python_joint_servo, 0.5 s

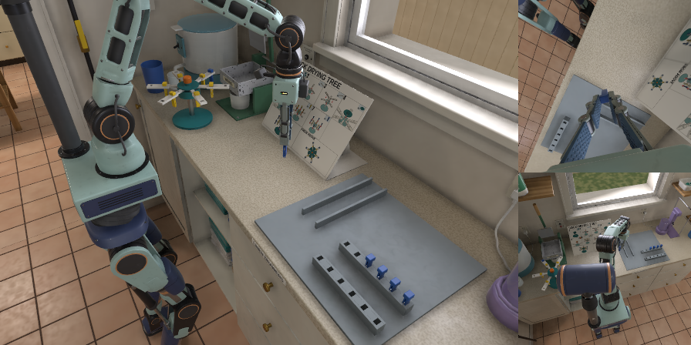R joints -3 21 -39 99 14 65 6, 444 -220 237, 0 0 -100, 71 70 0, 19. Torso joints 432. Base. Camera -48 -913 793, 39 67 -63, 86 -51 0
arm.servo_j([-0.055, 0.359, -0.676, 1.731, 0.244, 1.131, 0.096])
arm.gripper.move(0.019)
torso.move(0.432)
base.move(0.000, 0.000, 0.000)

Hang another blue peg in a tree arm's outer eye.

arm.servo_j([-0.198, 0.215, -0.586, 1.857, 0.131, 1.104, 0.008])
arm.gripper.move(0.000)
